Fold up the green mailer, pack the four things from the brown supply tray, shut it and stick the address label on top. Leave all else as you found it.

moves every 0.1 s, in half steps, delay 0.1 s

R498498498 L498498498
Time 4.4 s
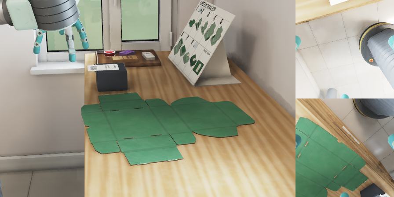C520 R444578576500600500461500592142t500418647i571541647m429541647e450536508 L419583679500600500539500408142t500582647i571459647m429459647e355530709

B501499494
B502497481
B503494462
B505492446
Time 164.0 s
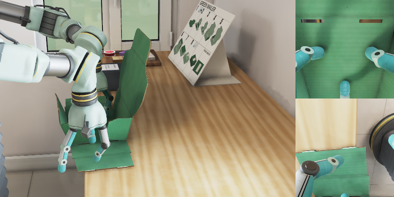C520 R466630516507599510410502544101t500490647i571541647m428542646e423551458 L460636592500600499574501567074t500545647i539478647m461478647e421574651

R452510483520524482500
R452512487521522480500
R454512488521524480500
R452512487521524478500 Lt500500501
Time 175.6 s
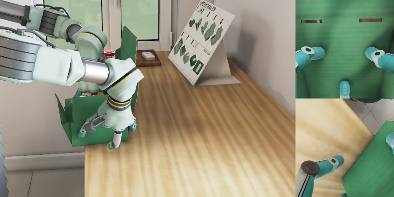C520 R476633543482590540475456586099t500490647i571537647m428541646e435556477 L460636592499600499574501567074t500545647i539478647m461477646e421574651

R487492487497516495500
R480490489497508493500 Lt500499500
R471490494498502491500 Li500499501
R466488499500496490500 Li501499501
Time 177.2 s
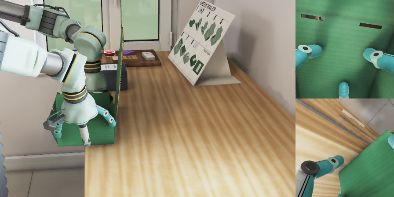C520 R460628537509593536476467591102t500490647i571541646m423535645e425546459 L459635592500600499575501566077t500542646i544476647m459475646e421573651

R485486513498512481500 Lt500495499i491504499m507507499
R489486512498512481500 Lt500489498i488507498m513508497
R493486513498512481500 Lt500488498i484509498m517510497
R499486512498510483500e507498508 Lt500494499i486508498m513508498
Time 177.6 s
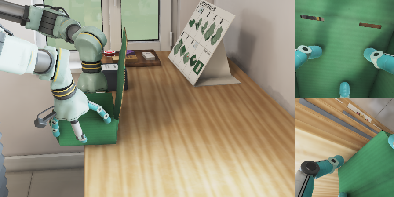C520 R458627539521592533481470594098t500490647i571541646m429536647e424546458 L459636592499600499574501567073t500540646i542476646m460477646e421574651

R509484514500508484500 Lt500499500i490506499m503502500
R519486516500506484500 Lt500503501i497502501m496498501
R525486518499504485500i496503501m498504499 Lt500504502i501499502m494496502
R527488518499504487500i493504502m498503499 Lt500505501i503498502m493495502
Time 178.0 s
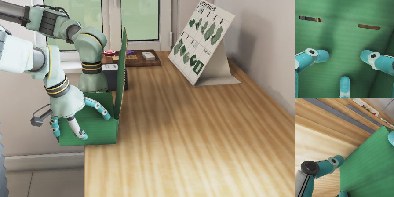C520 R459625540530590531484473595098t500490647i575537646m431536648e424545459 L460636592500600501574499567054t500537645i532482644m472485644e421574651

R525492516500504490500m499502499 Lt500504501i504497502m493495502
Ri489506503m501500500 Lt500504501i505496502m493495502
R512496509m502499501 Li506495502
Lt500503501m493495502
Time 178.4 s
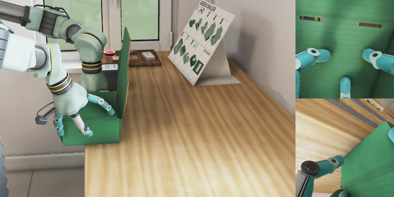C520 R462623541535589531482474595100t500490647i578533645m430537647e425545460 L460636593501600501574499568057t500540645i531484644m470484644e421574651

R508496508501506496500 Lt500503501
Li506494502
hold
R507498508 L494518501t500503501m494495502
R507498506
R506500501502504498500 Li506495502
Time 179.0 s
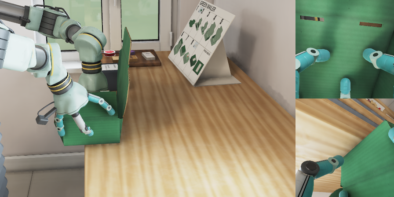C520 R462623541535588531481475595099t500490647i578533645m432536648e426545460 L460636593501600501574499568059t500541646i532484644m468483644e421574651

R505500497502500500500
R502502490502494502500
R501502488502492502500
R499502485503490503500
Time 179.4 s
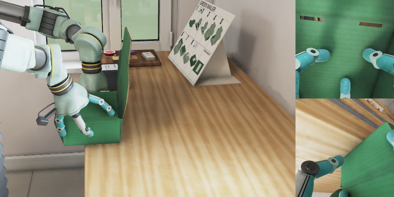C520 R462624541534589532479474594097t500490647i573536646m432536648e425545459 L460636593501600500574499568059t500541646i532483644m468483645e421574651

R495502485502492502500
R488500487
R481498494500498502500i498499501
R476498499500500502500i499500500
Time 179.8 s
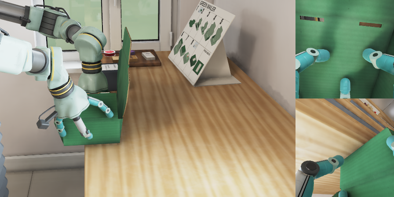C520 R461624538531589535475473593095t500490647i567541648m432535648e422545456 L460636593501600500574499568059t500541646i532483644m468483645e421574651

R475498501
R473498502500502502500
R475498503500502502500
R475498503500502502500
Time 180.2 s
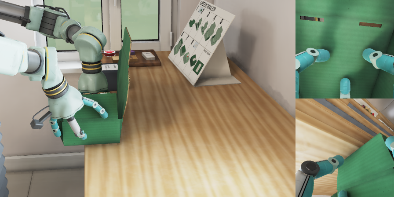C520 R458624538530589534475472593094t500490647i566541648m432535648e421546455 L460636593501600500574499568059t500541646i532483644m468483645e421574651

R479498504500504502500
R481498504500508502500
R484498507500512500500
R486498507500514500500
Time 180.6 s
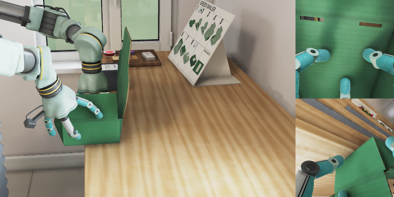C520 R454624538530589534478472594094t500490647i566541648m432535648e421546454 L460636593501600500574499568059t500541646i532483644m468483645e421574651

R486498509500514500500
R486500509500516500500
R488500510500516500500
R487500512500516500500
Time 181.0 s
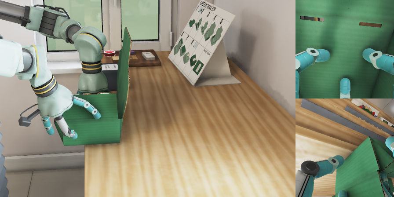C520 R452624539533589531486472595094t500490647i566541648m432535648e422547456 L460636593501600500574499568059t500541646i532483644m468483645e421574651

R489498512498514500500
R490498510498512500500
R492498507
R495498505500504500500
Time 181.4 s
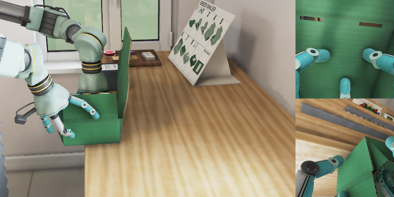C520 R450624540535589528495472596094t500490647i566541648m432535648e424548458 L460636593501600500574499568059t500541646i532483644m468483645e421574651

hold
hold
hold
R502498502498500498500
R505496503
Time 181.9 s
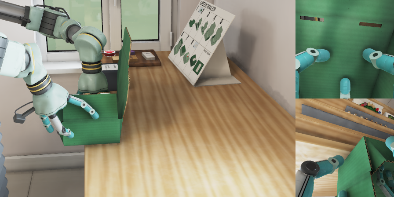C520 R450624541536589527497472596094t500490647i566541648m432535648e424548459 L460636593501600500574499568059t500541646i532483644m468483645e421574651

R509494504497500493500
R513492505498502491500
R517490506498500489500
R517490506498500491500
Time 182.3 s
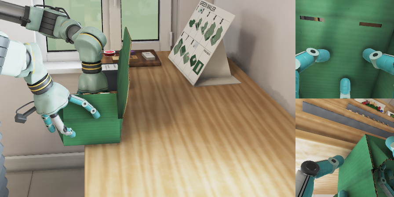C520 R451624541538589526496473596093t500490647i566541648m432535649e425548460 L460636593501600500574499568059t500541646i532483644m468483645e421574651

R517492506499498494500
R515492507499496494500
R512494511501494494500
R507494514501492496500i498500501
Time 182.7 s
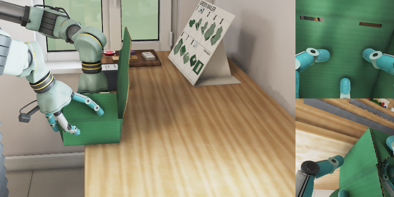C520 R454623542542587526495474596094t500490647i567541647m432535649e426548460 L460636593501600500574499568059t500541646i532483644m468483645e421574651

R506496520501492496500m500501500
R503496523498492498500
R503498525
R501500525500498502500
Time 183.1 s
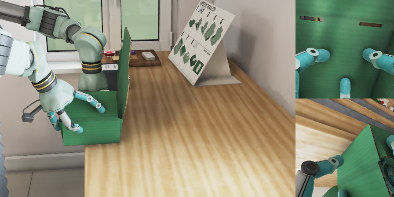C520 R455622544543586528490474596094t500490647i568541647m433533649e426549461 L460636593501600501574499568059t500541646i532483644m468483645e421574651

R501500525499500504500
R501502525499502506500
R501502523499502506500
R500502518
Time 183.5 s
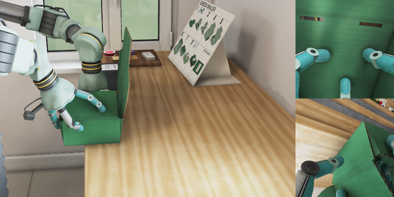C520 R455622547542587528490474596093t500490647i569540647m432530649e429548465 L460636593501600501574499568059t500541646i532483644m468483645e421574651

R501502515
hold
hold
Rm501506500
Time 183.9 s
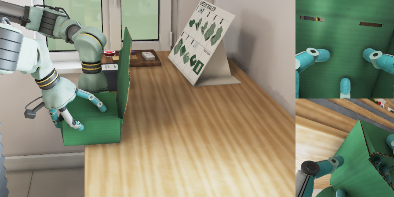C520 R455622549541587528491474596094t500490647i569540647m432530649e430548466 L460636593501600501574499568059t500541646i532483644m468483645e421574651

hold
hold
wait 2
R501500504498496502500
R501500504498492500500
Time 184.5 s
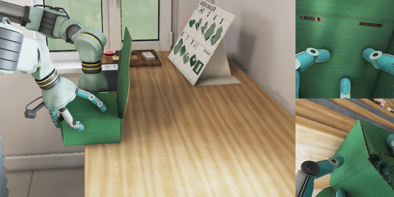C520 R455623549540587528491474596094t500490647i570540647m431530649e430548467 L460636593501600501574499568059t500541646i532483644m468483645e421574651

R503498505498490500500
R503498505496488499500
R503498505496486499500e503486505
R505498505496486499500e503486505
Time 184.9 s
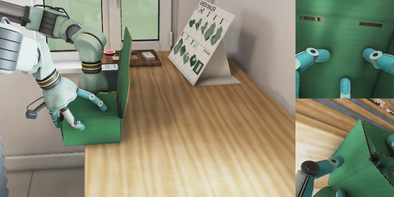C520 R456622549540587529487474596095t500490647i569541647m430531649e430548466 L460636593501600501574499568059t500541646i532483644m468483645e421574651

R505498505496486499500
R505498503496486501500
R506498501496486501500
R506498501496486501500
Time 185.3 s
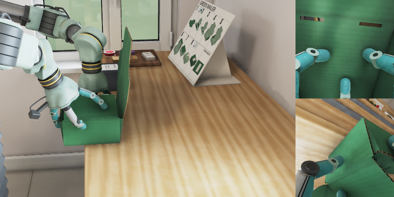C520 R456622550538587530480476595096t500490647i570542647m430532649e430546466 L460636593501600500574499568059t500541646i532483644m468483645e421574651

R506498499496486501500
R506500501498486502500
R506502501497486503500
R505504503497486503500
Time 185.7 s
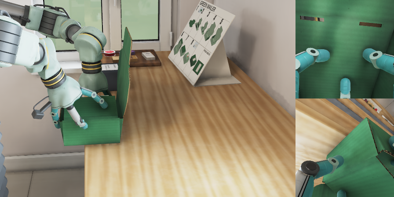C520 R457622549536588532473477593097t500490647i570543646m431533649e429545466 L460636593501600500574499568059t500541646i532483644m468483645e421574651

R506504501495486503500
R506504501495488503500
R508504502495488503500
R506506501495490505500
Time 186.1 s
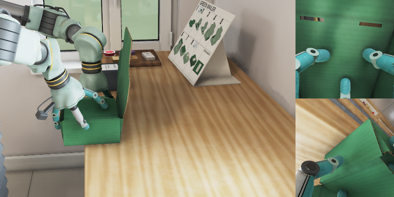C520 R458622550532589533466478592097t500490647i570544646m431533649e429544466 L460636593501600500574499568059t500541646i532483644m468483645e421574651

R506506501495492505500
R504508501492496507500m501502500
R502510502492500507500
R502510502492502507500
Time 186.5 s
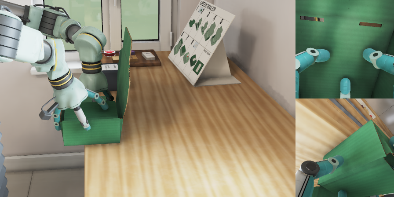C520 R459623550528590533463479590097t500490647i570544646m431534649e430543467 L460636593501600500574499568059t500541646i532483644m468483645e421574651

R500510502495504505500
hold
hold
hold
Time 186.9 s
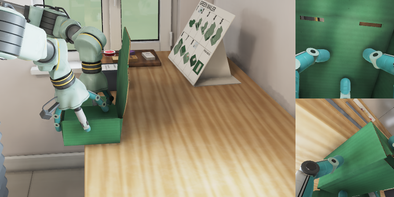C520 R459624550526591531465480591096t500490647i569543647m431535648e431542469 L460636593501600500574499568059t500541646i532483644m468483645e421574651

hold
R500504502495502503500
R498504502495504503500
R498506502493506505500
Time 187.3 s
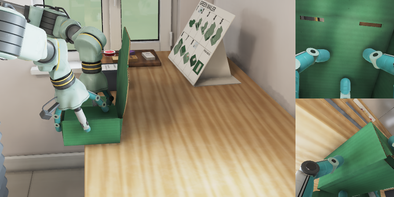C520 R459624550526592530465480591096t500490647i569542647m431535648e431542469 L460636593501600500574499568059t500541646i532483644m468483645e421574651

R498508502492508507500
R498510502492510507500
R498510502492510508500
R496510501490510508500i498500501m501498501
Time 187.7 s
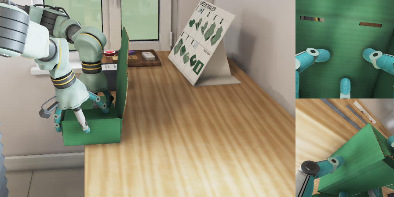C520 R458625550525593527469482593096t500490647i568541647m431537648e433542471 L460636593501600500574499568059t500541646i532483644m468483645e421574651

R496508501490510508500
R496510501490512508500i499501500m502496501
R496510501490512508500
R494510501490512508500
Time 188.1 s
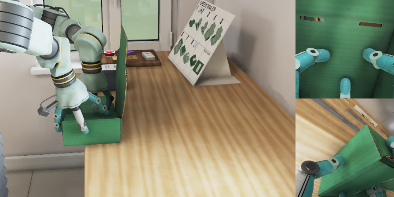C520 R458626550524595522474484595097t500490647i567541648m430538648e434540474 L460636593501600500574499568059t500541646i532483644m468483645e421574651

R494510501492512507500
R494510499492514507500
R494510499492514507500
R494510499490512506500
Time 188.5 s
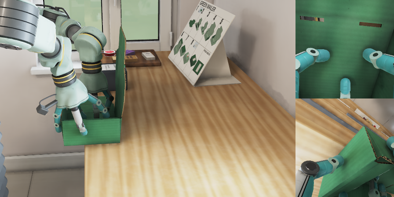C520 R457627550522596517480487597096t500490647i567542648m430537647e436540478 L460636593501600500574499568059t500541646i532483644m468483645e421574651

R494510499490512506500
R494510499492512507500
R494510501492512507500
R492510500492512507500
